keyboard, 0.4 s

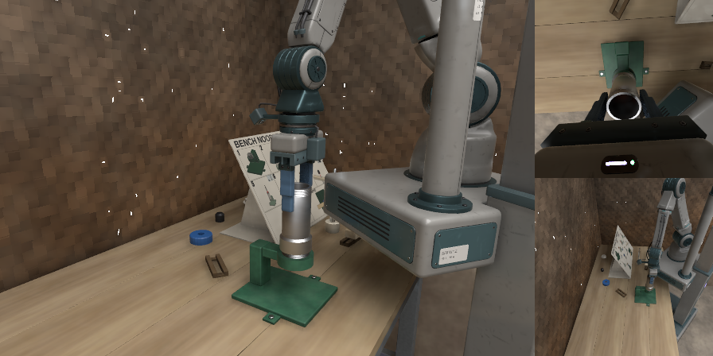R 53 192 619, 0 100 0, 53 0 85, 56. Base. Camera 390, 0 24 97, 100 0 0

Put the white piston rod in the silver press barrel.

> r7 z12
